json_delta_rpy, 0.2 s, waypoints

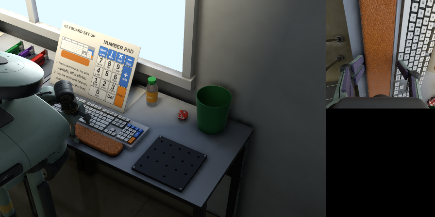R 518 200 835, 24 4 -97, 96 17 24, 86. Base. Camera -333 -977 2169, 57 50 -65, 66 -75 1

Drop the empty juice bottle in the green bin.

{"arm": {"position": {"x": -1.9, "y": -1.2, "z": 23.0}, "rotation": {"roll": -0.1, "pitch": -0.1, "yaw": 0.0}}, "base": {"forward": -0.1, "left": 0.0, "turn_left": 0.0}}
